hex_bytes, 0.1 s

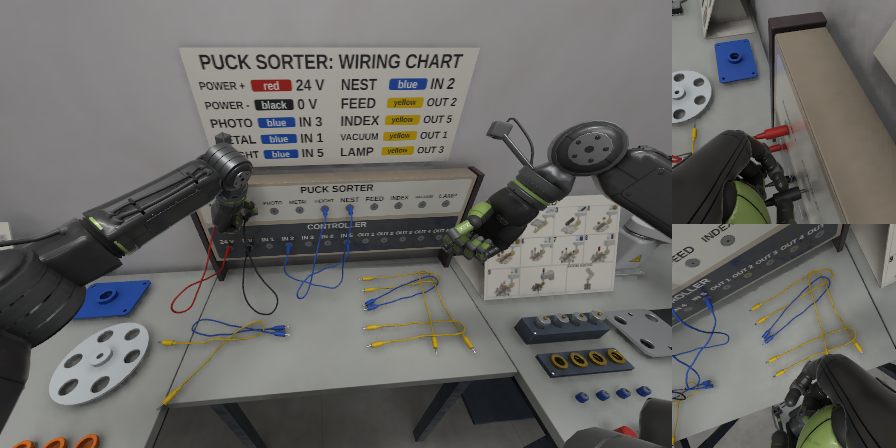R 187 279 312, -82 49 -29, 31 82 48, 14, tips 17 27 106, 17 67 108, 7 43 74, -10 40 66, -21 40 59. L -231 354 509, 30 78 55, 90 -42 10, 2, tips 17 -34 106, 19 -56 109, 7 -46 62, -10 -43 55, -22 -42 50. Base. Head -17 36. Camera 609, 0 59 81, 100 0 0

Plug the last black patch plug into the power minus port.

800800800800800800DB2800800800800800800800800800800800800800800800800800800800800800FFF8008008008008008008008008008008008007FC800811800800800800800
